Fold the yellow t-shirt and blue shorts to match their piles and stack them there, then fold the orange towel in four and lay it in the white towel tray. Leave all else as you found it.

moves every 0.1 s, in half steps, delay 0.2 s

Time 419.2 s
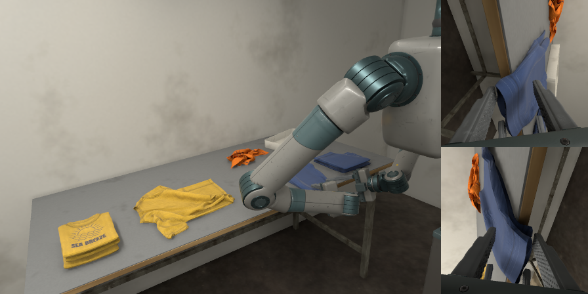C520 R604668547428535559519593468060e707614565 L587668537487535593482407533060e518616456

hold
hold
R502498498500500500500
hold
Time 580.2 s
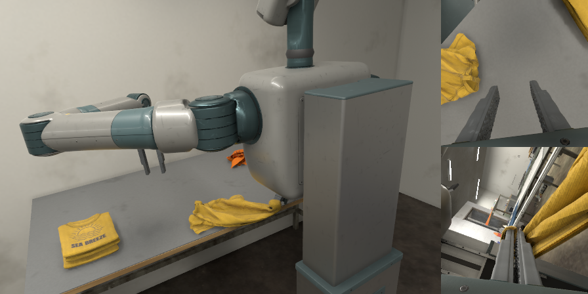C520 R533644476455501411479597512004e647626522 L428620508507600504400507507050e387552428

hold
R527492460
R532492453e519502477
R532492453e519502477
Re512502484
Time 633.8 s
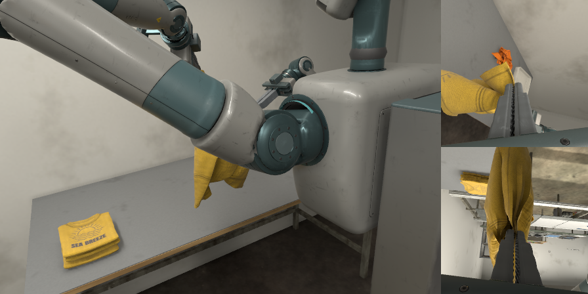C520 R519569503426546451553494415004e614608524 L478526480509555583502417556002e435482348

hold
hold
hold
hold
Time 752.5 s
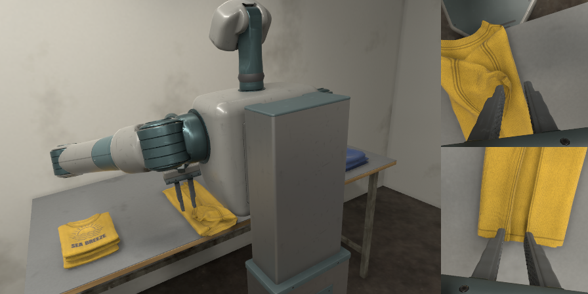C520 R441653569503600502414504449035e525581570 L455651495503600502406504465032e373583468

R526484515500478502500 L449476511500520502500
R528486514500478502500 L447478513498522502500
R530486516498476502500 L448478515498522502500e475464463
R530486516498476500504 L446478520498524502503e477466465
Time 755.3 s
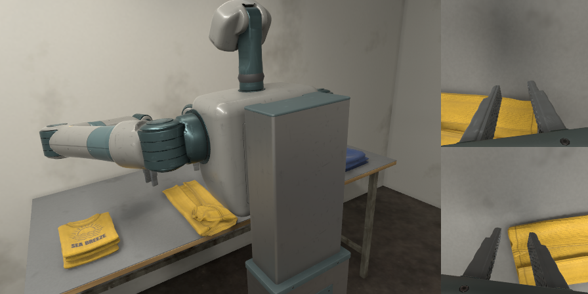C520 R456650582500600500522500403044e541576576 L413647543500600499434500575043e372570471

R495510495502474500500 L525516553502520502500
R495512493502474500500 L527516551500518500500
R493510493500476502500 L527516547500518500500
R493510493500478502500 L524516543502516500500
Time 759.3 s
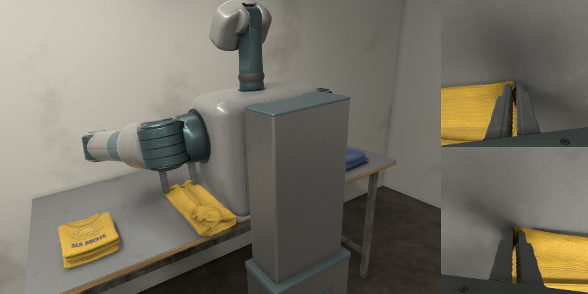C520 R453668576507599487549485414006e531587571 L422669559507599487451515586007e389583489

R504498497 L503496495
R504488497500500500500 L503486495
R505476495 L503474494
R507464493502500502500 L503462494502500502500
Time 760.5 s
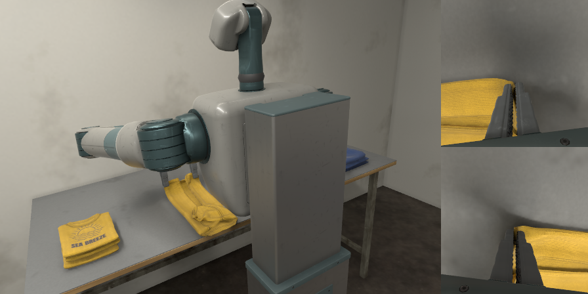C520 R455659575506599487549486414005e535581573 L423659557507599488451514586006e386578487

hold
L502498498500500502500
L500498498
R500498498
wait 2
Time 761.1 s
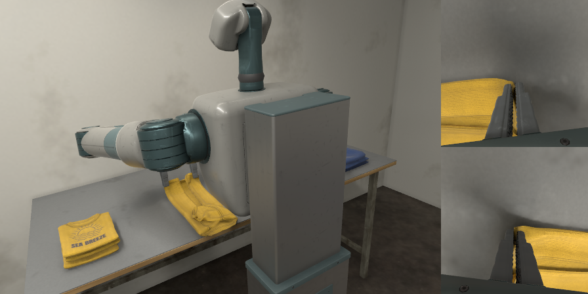C520 R455659575507599487549486414005e535581573 L423659557506599488451514586006e386578487

R502498498
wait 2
R505486493506500503500 L503486492506500503500
R507472489511500507500 L506472487513500504500e479480483
R509458481518500512500 L509458481519500507500
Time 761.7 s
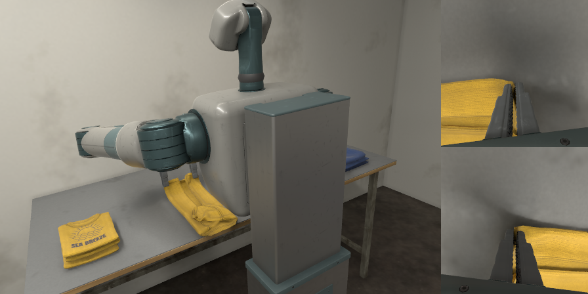C520 R454659575506599488549486414005e535581573 L423659557506599488451514586006e385577487

R511450476522500515500 L513450476526500511500
R514448472527500519500 L514448472530500512500
R516446468529500520500 L516446470532502514500
R519448463529500522500 L519448463534502513500
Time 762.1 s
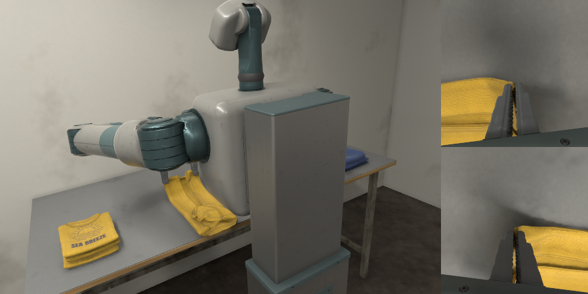C520 R456652572500600498549499413005e542577576 L424652554501600500451501587006e379572481

R519452461530498524500 L521452461534502513495
R521458459527498522500 L521458459534502511500
R519464459525498521500 L521464461532502510500
R517472465521500517500 L519472465525500509500
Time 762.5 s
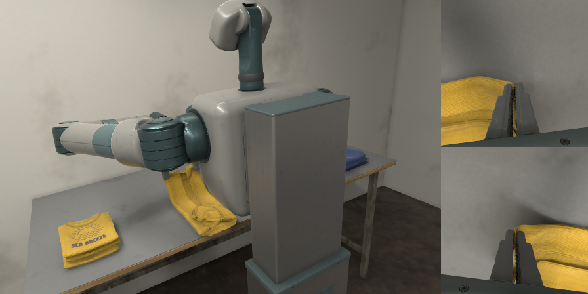C520 R459644566486598516548521415005e551573578 L427644548493598520452479585004e373568473

R516480472518500514500 L516478472521500507500e487496482
R512486482 L511486480
L505492489506500503500
hold
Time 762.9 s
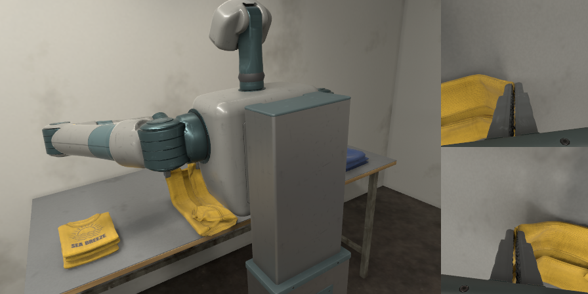C520 R461639561476593528546536419005e554573579 L430639543488593535454464581004e370568469

hold
hold
hold
B497500500
B488500500
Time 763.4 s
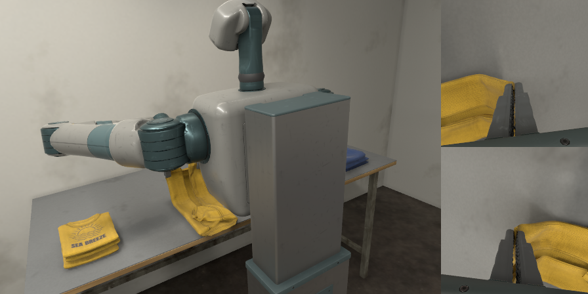C520 R462639560476593529546537419005e554573579 L430639542487592536454462581004e370568469

L504498497 B475500500
R505494491 B462500500
R505492489502500502500 B452500500
B444500500
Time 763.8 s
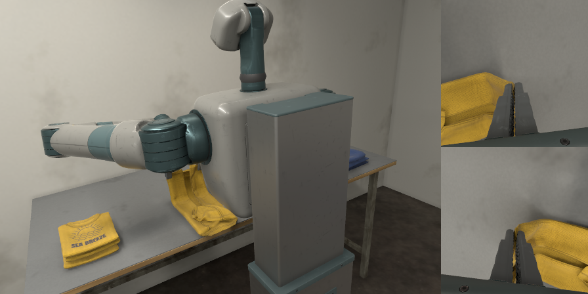C520 R465640554476593528546537419005e559573570 L433640537488593535454463581004e375568460

R502500498 B440500500
B439500500
B440500500
B444500500
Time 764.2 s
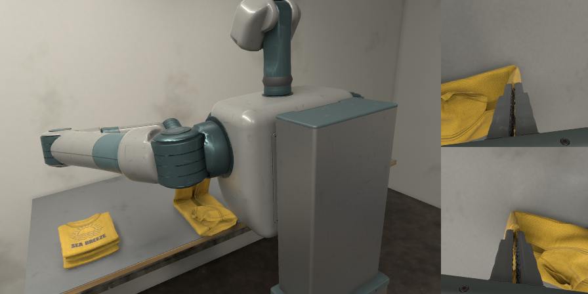C520 R478639531476592529546538419005e571573548 L446639514487592536454462581004e388568438

B451500500
B460500500
B472500501
B485500501
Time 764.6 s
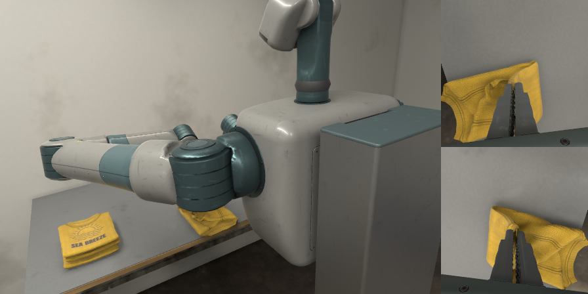C520 R489639511475592529545538419005e582573528 L458639493487592536454462581004e399568419

hold
hold
hold
hold
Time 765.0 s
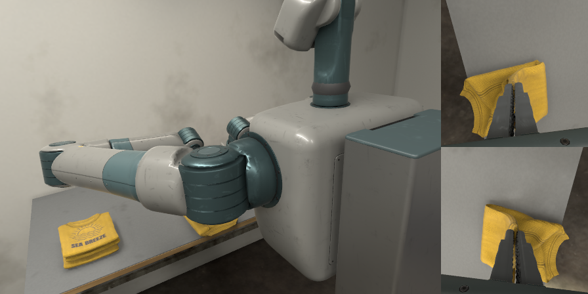C520 R492639506476592529546538419005e584574525 L460639489487592536454462581004e401568415

hold
hold
hold
hold
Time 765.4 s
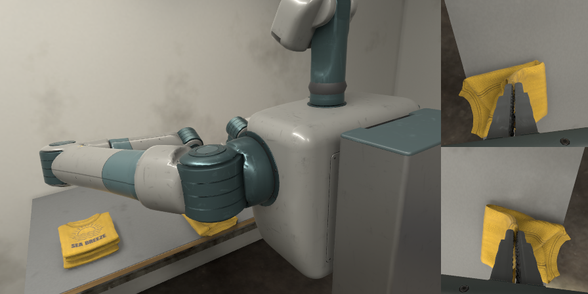C520 R492639506475592529546538419005e584573525 L460639489487592536454462581004e401568415

hold
hold
hold
R505502493505500503500 L503502494504500501500
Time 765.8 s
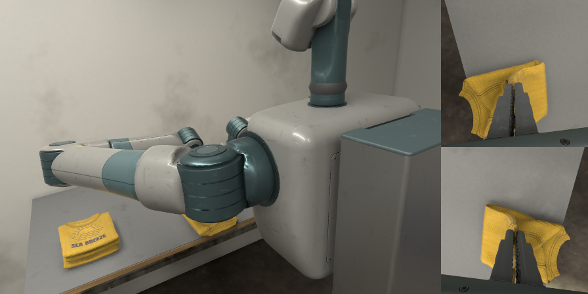C520 R492639506476592529546537419005e584573525 L460639489487592536454463581004e401568415

R507506489509498507500 L507506489511502505500
R510512484514498510500 L510512483517502506500
R511514480516498514500 L513514478521502507500
R515518476521498517500 L515518476525504509500
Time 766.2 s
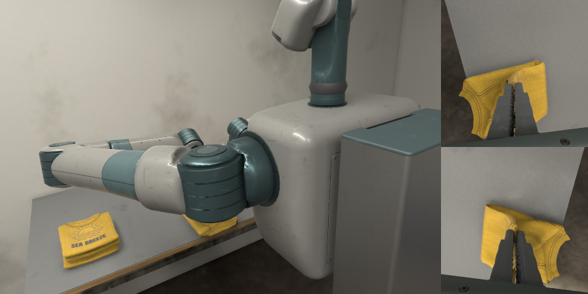C520 R492640506473591532545541421005e585575525 L461640488486591539455459580004e400569414

R517522473523496519500 L517522473528504510500
R516526472525496521500 L516528472530504510500
R514528472527496520500 L516530472532504512500
R514532470527496522500 L516532472536504511500
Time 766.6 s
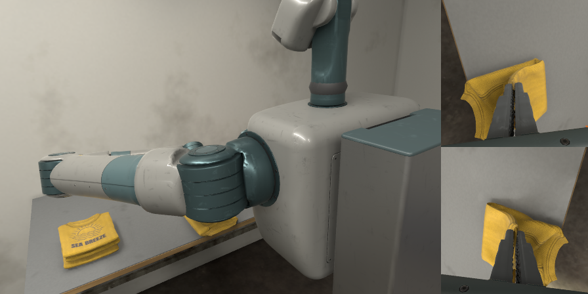C520 R494643502464584541542554427005e587582524 L463643484483584552459446574004e400577411

R514534470529496522500 L516534472536506511500
R514538472530494524500 L516536472536506513500
R512538472529494522500 L517538473534506513500e514580472
R513540476527494522500 L515540476534506513500e516576472
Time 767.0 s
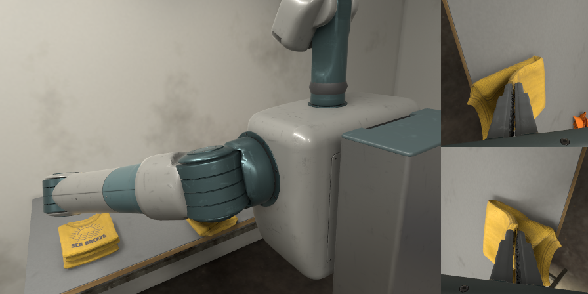C520 R497649497453571553536570438005e588594521 L465649480479571567465430562003e401590407

R513540476527494520500 L515540480532506512500
R511540480525494519500e509556475 L512540482530506512500
R509536481522496515500 L510536483526504511500
R506532485518496514500 L508532485521504509500
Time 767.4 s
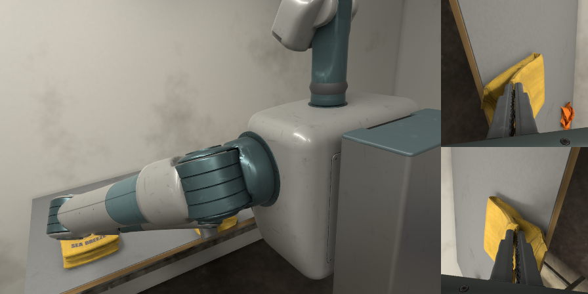C520 R499656494443555561528583451005e590606516 L467656476477555580473417549003e403603402

R505526489514496510500 L507526489517504508500
R505516493509498507500 L505518491
L503508495506502501500
R502502498502500502500
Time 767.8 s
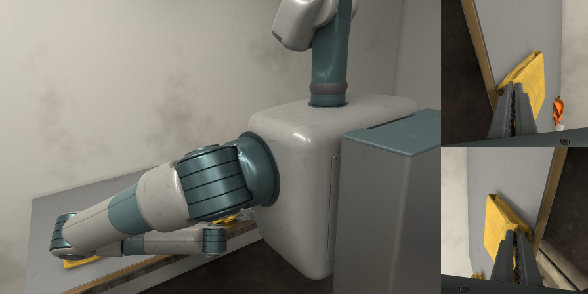C520 R499661491438544565523589461005e590612513 L469662474476544587478411539003e405610398

hold
hold
hold
R502494498500500500509 L502494498500500500514
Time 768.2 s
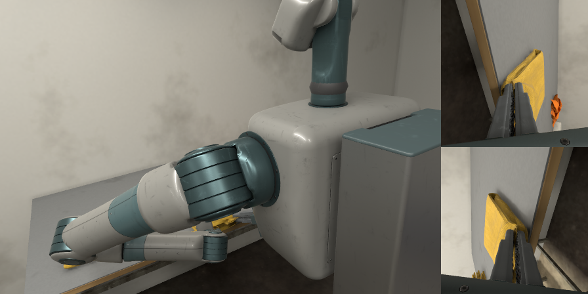C520 R500662491437543565522590462005e590612513 L469662474477543587478410538003e405611397

R503490495500500500521 L501490496500500502522
R505488495502500502500 L503490494502500502500
R509490491504500501510e513514494 L505490489504500501510
R516494484505498503500e532532481 L509494481504502501500
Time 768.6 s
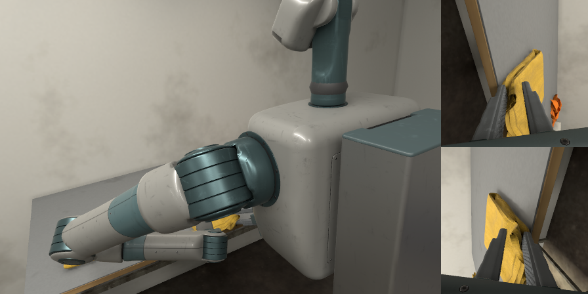C520 R500661491437543565522590462026e590612513 L469661473476542588479410538025e405610397

R521498475505496505509e543542476 L512496470506502501510
R526502468505496505500e543540476 L515502462506504501500
R527504464505494505507e545542472 L518506457506504501507e503526465
R525510462505494505500e550546467 L519510459506506501500e505530463
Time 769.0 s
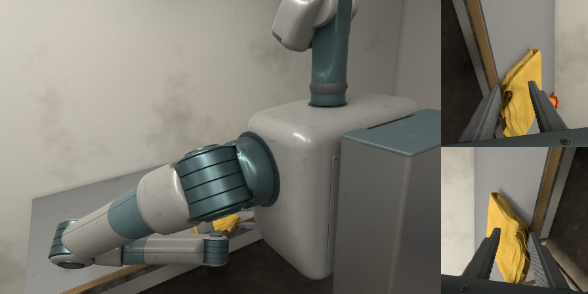C520 R503661487436540565520591464045e596618510 L470661469477540589480409535045e406613395

R523514462505494505505e551548463 L523514462506506501505e508536456
R518520467505494505500e540540466 L524518472508506501500e511534466
R513522474505494505503 L528522482508506501500
R506524485505494505500 L524524495506506501500
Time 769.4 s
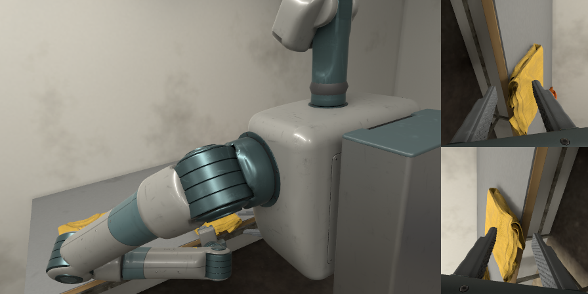C520 R507663482432536564519593467057e604626504 L474663463480536591481407533057e407618388

R501522494505494505500 L521524503506506501500
R500516498 L513516506
L506508503502502502506
hold
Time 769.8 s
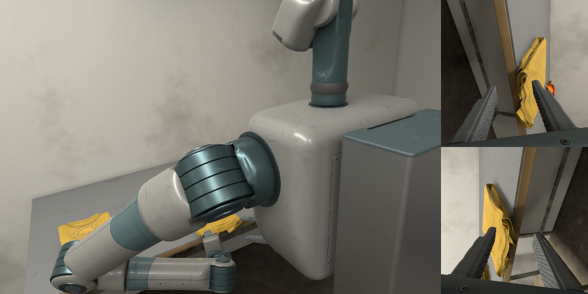C520 R507667480430533563517594470060e607628502 L477667463483533593483406530057e409622388

hold
L500498498500500500497
hold
hold
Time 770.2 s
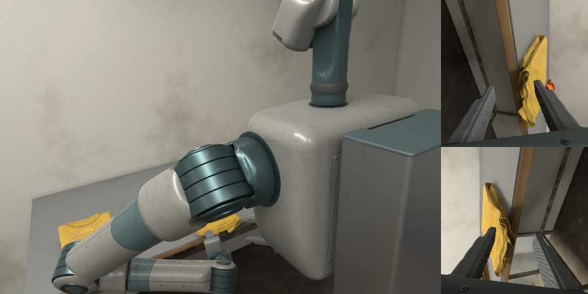C520 R507668480429533563517594470060e607628502 L477668463483532593483406530060e409622388

hold
R493498505500502500503 L499498508
R486498512500502500495 L497500519500498500495
R479498521500504500500 L494500529500496502500
R473500526500504500497 L493500535498496502497
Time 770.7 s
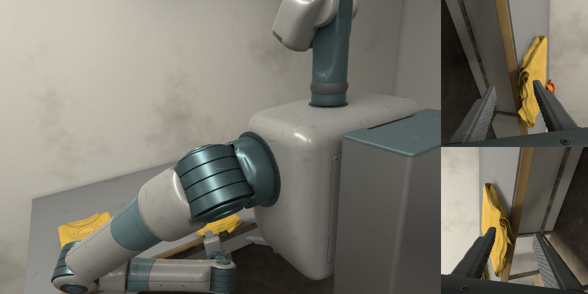C520 R506668481430533563517594470055e606628502 L477668465482532593483406529055e409622388

R472500528502504498500e473490510 L491500540498496502500e506492529
R472498528502504498500e471490510 L491500540498494500500e506490531
R473498526502504498500e473490510 L491500536
R477498521500504500500 L492498529500496500500
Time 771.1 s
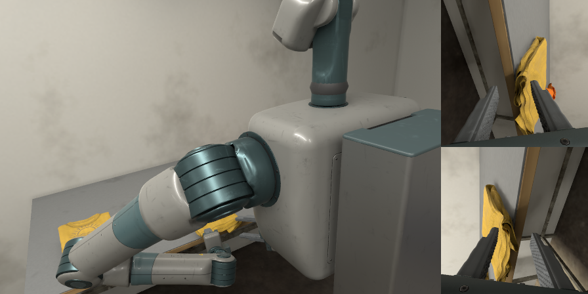C520 R501668485431533565517594470052e602627503 L475668471480533592483406530052e410621392

R486500512 L497498519500498502500
R493498505500502500503 L499498508500498502503
hold
R500498500500500500487 L502498498500500500486
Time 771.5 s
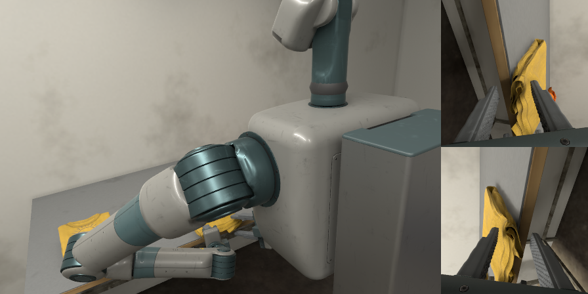C520 R498668488433533566517594470053e600626504 L474668475478533592483406530054e411621395

hold
hold
hold
hold
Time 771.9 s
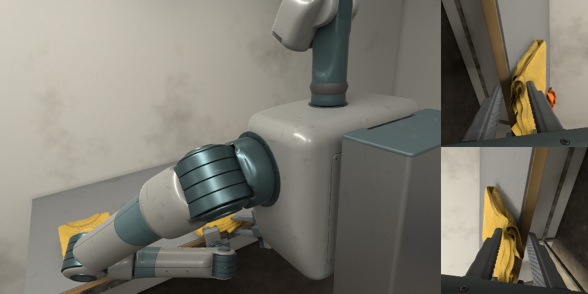C520 R498668489433533566517594470040e600626504 L474668475478533592483406530040e411621395

hold
R502498498500500500490 L500498500500500500490
hold
hold
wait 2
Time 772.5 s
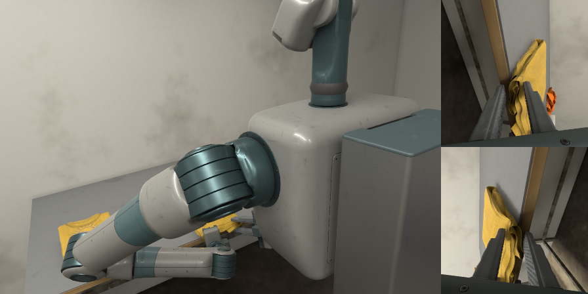C520 R498668488433533566517594470030e600626504 L474668475478533592483406530030e411621395

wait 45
R502498500500500500490 L502498498500500500490
hold
R502498498500500500497
R500498498500500500490
L502498500500500500490
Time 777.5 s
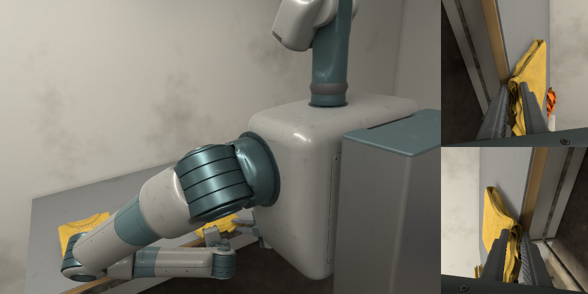C520 R498668489433533566517594470018e600626504 L474668475478533592483406530020e411621395

R502500498500500500497
hold
R502500500500500500503
R502500500500500500495 L500500498500500500495
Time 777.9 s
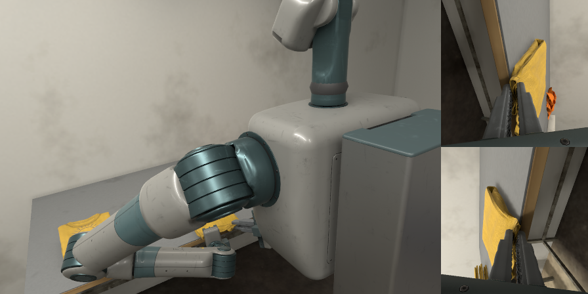C520 R498668488433533566517594470007e600626504 L474668475478533592483406530010e411621395

R502498500500500500495 L500500498500500500495
R500498498
hold
hold
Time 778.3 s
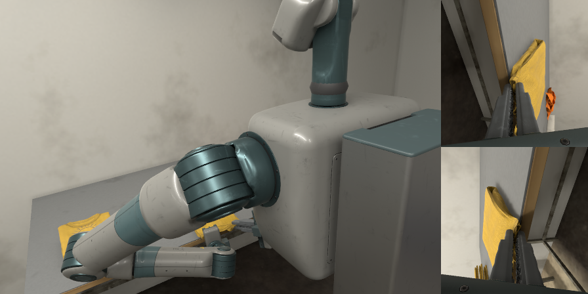C520 R498668488433533566517594470006e600626504 L474668475478533592483406529006e411621395

L502500498
hold
hold
L502502498500500500500
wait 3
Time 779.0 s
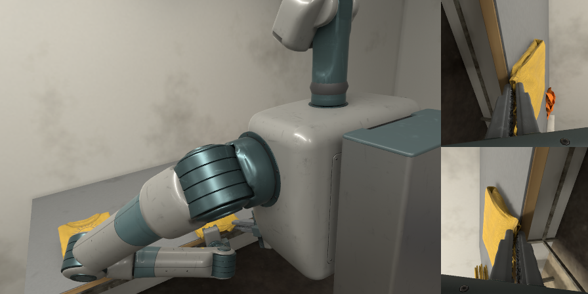C520 R498668488433533566517594470006e600626504 L474668475478532592483406529006e411621395

hold
hold
hold
hold
hold
R502500500
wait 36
R503492495 L503492494
R503484494 L505484491
R503472495498500498490 L503474494496500499500
